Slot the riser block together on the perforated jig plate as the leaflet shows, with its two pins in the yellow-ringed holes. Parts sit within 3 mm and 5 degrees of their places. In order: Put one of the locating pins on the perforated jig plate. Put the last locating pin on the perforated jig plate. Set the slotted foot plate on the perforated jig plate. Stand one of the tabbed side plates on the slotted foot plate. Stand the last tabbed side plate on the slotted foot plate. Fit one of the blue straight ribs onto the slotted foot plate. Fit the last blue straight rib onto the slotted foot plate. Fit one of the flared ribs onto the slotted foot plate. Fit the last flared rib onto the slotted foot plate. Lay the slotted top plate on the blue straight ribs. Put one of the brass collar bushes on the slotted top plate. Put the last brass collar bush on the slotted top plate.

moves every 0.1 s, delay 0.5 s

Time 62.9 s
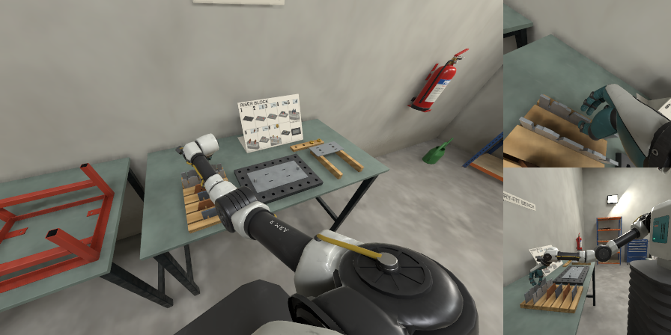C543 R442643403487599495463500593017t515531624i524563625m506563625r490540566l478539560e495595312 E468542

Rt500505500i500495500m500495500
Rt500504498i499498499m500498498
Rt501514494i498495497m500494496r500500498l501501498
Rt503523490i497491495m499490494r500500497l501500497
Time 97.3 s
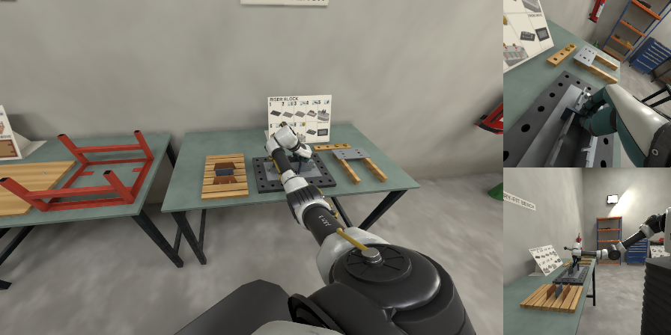C543 R565641416501598521599496513000t515538624i524553625m505553625r491540559l479540554e543604321 E468542

Rt500497500i500503500m500503500
Rt500496500i500505500m500505500
Rt500488500i500513500m500512500r500500502l500500502
Rt500490500r500500504l500499504
Rt500495500m501507500r500499503
Ri500502500r500500502l500500503
Rr500500502l500500502
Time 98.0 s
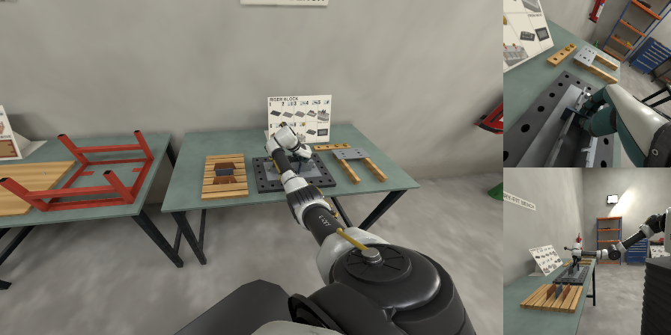C543 R565641416501598521599496513004t515536624i524555626m505555625r491540559l479540554e543604322 E468542

hold
R500494498r500500502
R499489498
R497476498500499500500
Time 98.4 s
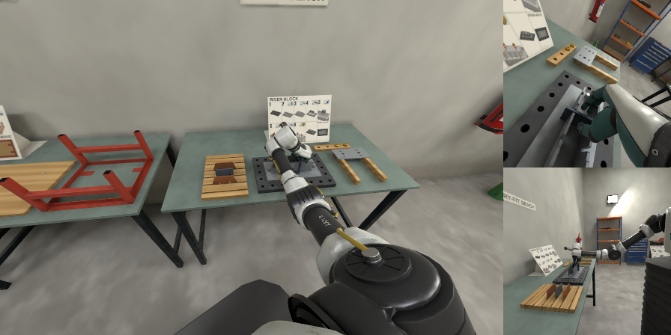C543 R565641416501598521599496513026t515526624i524567626m506566625r491540562l479539557e543604322 E468542

R492466498500496500500r499501501l500500501
R475469496500488500500
R456482492500479500500
R442494490499473501500
R439497490499472501500
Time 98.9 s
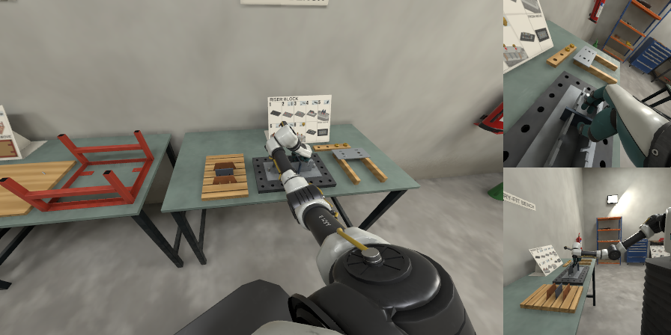C543 R565639416501598521599496513026t515527624i524567626m506567625r491540565l478539559e544604322 E468542

R439499491499471501500
R440499491500471501500
R439499491499471501500
R439498491499471501500
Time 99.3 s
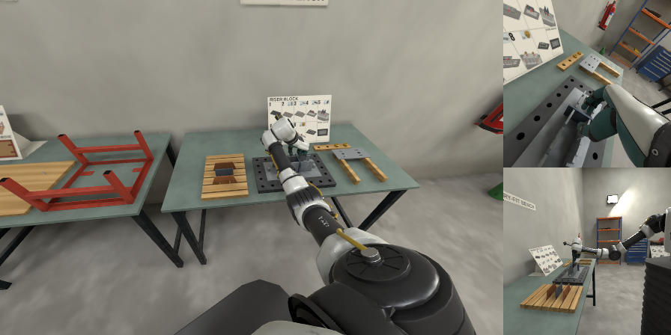C543 R555629415498598521596496528026t515527624i524567626m506567625r490540566l478539560e543606320 E468542

R439498491500471501500
R440498491500471501500
R439498491500472501500
R439498491499472501500
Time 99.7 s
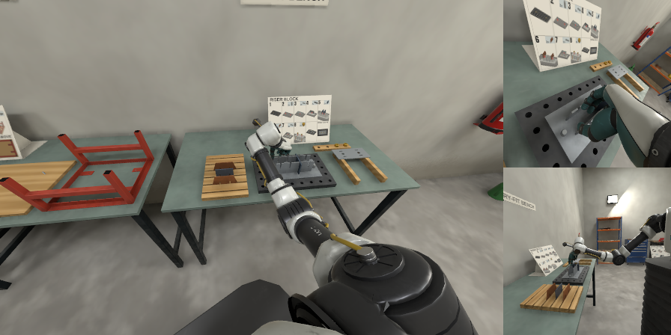C543 R531629411490598517578497563026t515527624i524567626m506567625r490540566l478539560e536612314 E468542

R439499491499472501500
R441500492500472501500
R448508492500475501500
R458518493500480501500
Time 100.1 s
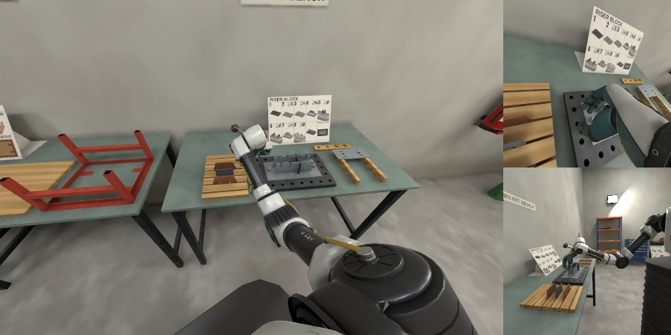C543 R506629408483598511546498589026t515527624i524567626m506567625r490540566l478539560e526615310 E468542

R474525495500488501500
R488525497500494500500
R498516498
hold
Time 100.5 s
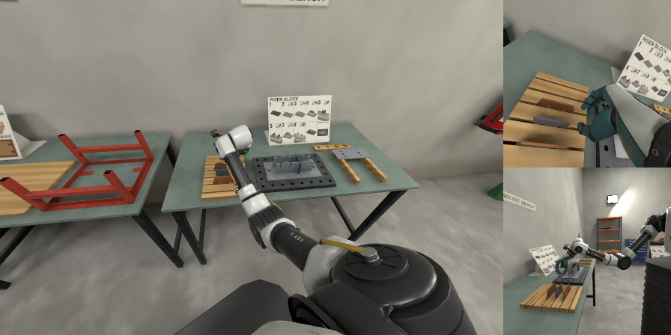C543 R482629404480598502509500600026t515527624i524567626m506567625r490540566l478539560e515613309 E468542

R500499499
hold
hold
R500504499500500501500t500505500i500494500m500495500
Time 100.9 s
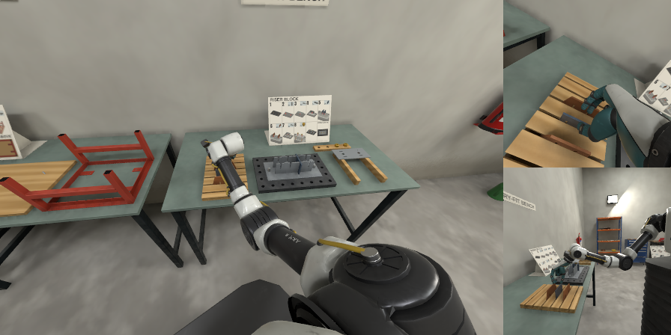C543 R470638403480598498489500599026t515527624i524567626m506567625r490540566l478539560e511612307 E468542

R501511499
R501515499i500494500m500495500
R501512499t499504500i500494500m500495500
R500507499t499504500i500494500m500495500
Rt500504500i500494500m500495500
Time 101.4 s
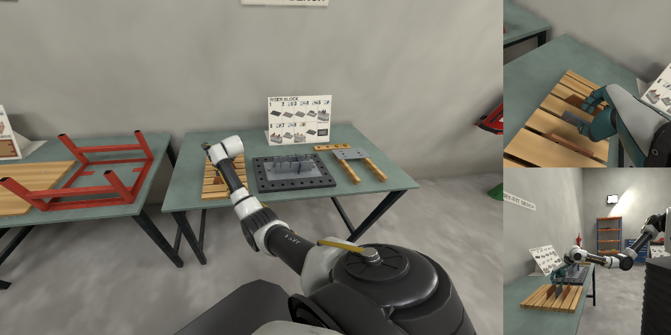C543 R470640403480598498489500599026t515527624i524567626m506567625r490540566l478539560e511613307 E468542

Rt500504500i500494500m500495500
Rt500504500i499494499m500495500
R500498498m500495500
Rt501505499m500499499
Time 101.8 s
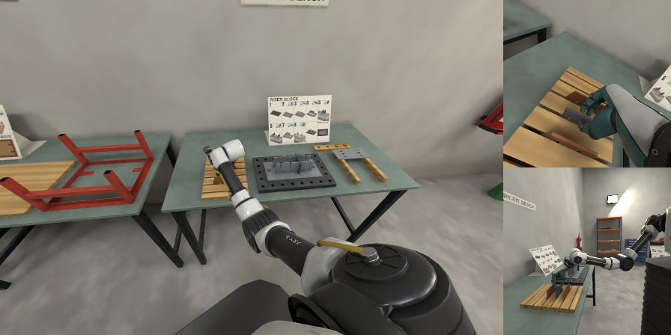C543 R470645403479598498488500599013t515532624i524560626m506561625r490540566l478539560e512614306 E468542

Rt501513495i498494497m499497497r500500498l501500498
Rt502520492i498491496m499494495r500500497
Rt502519492i497489496m499492496l501501497
Rr500500497
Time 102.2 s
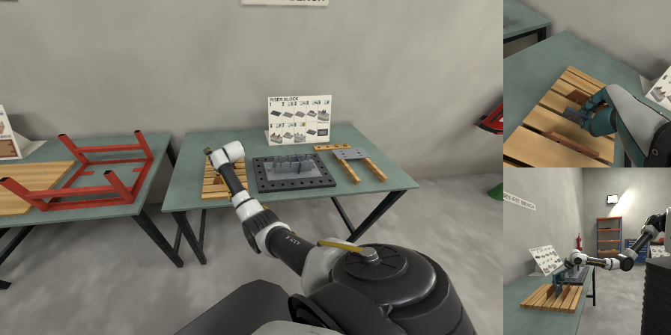C543 R470646403479598498489500599003t515536625i524553626m506554625r490540566l478539560e512614306 E468542

Rr500500497l501500497
Rr500500497l500500498
Rr500500497l500500498
Rr500501497l500500498
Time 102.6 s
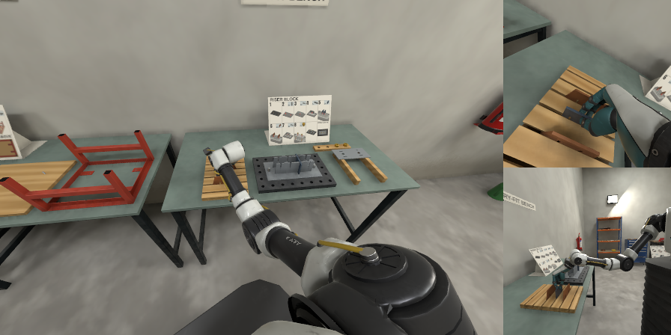C543 R470646403479598498489500599000t515538624i524553625m506554624r490540564l479539558e512614306 E468542

hold
R501497499r500501498l500501498
hold
hold
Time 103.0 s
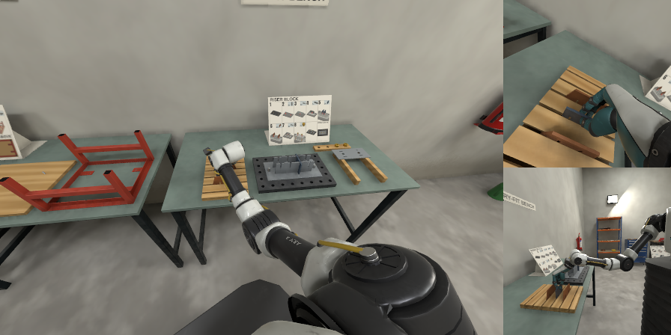C543 R470646403479598498489500599000t515538624i523552626m506553625r490540561l479540555e512614306 E468542

Rr500501499l500501499
hold
hold
Rt504518493r500501499
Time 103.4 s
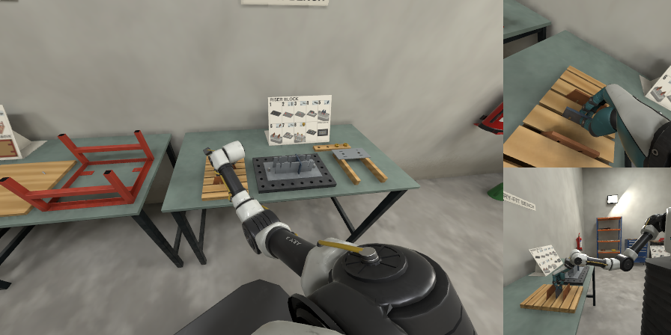C543 R470646403479598498489500599000t515538624i523552626m506553625r490541558l478540553e512614306 E468542

hold
hold
R499498499
hold
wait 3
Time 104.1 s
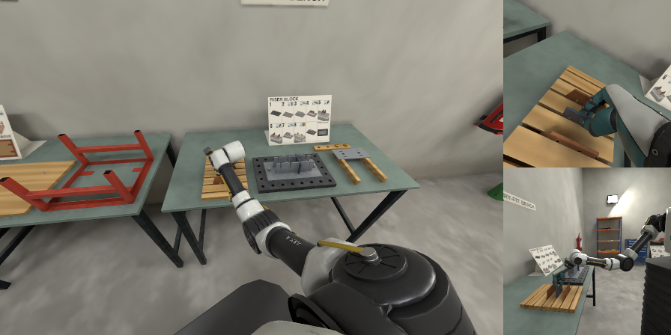C543 R470646403479598498489500599000t515538624i523552626m506553625r490543556l478542551e512614306 E468542

hold
R500488498
R500476498
R500460499
R501449499500501500500
R505441500500503500500
R512441501500507500500
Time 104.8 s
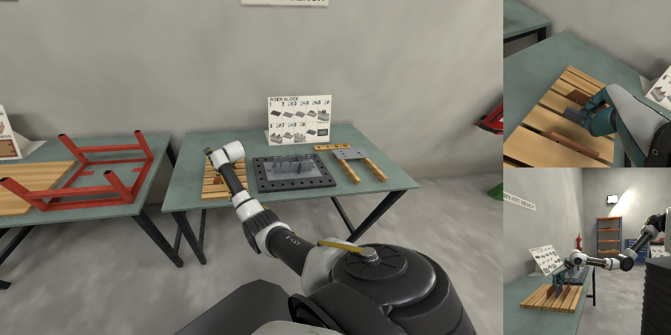C543 R470646403479598498489500599000t515538624i523552626m506553625r490543556l478542551e512614306 E468542

R528456503500515499500
R541476504500523499500
R550491504500527499500
R551495505501528500500
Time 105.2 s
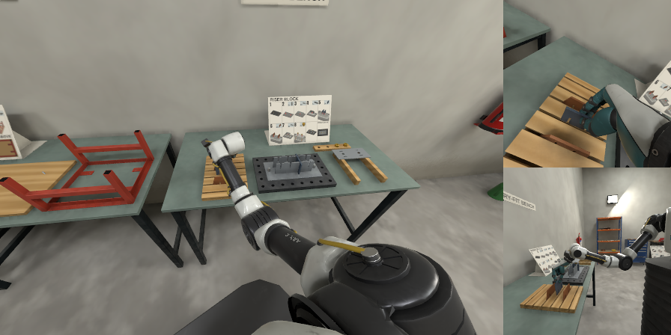C543 R470634403479598498489500599000t515538624i523552626m506553625r490543556l478542551e511612308 E468542

R552497505501528499500
R550498505501528499500
R550498504500528499500
R550498505500528499500
